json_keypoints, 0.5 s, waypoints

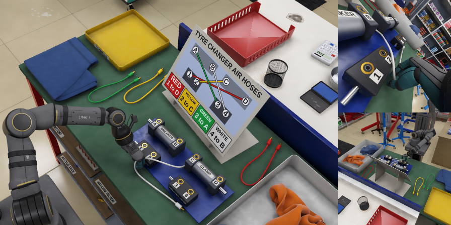R 456 23 23, 0 0 -100, 0 -100 0, 8, tips 13 29 105, 17 51 105, 3 49 105. Base. Camera 36 -594 1315, 41 45 -80, 77 -63 4
{"arm": {"points": [455.7, 22.8, 142.7, 456.0, 36.8, 22.7, 456.1, 8.4, 22.7], "thumb": [12.8, 29.4, 104.9], "index": [17.4, 51.5, 105.1], "middle": [3.2, 49.3, 105.4]}, "base": [0.0, 0.0, 0.000]}

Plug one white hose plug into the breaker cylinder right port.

{"arm": {"points": [455.7, 22.8, 142.7, 456.0, 32.6, 22.7, 456.1, 12.6, 22.7], "thumb": [12.8, 40.0, 104.1], "index": [17.4, 42.9, 105.2], "middle": [3.1, 40.5, 105.1]}, "base": [0.0, 0.1, 0.000]}
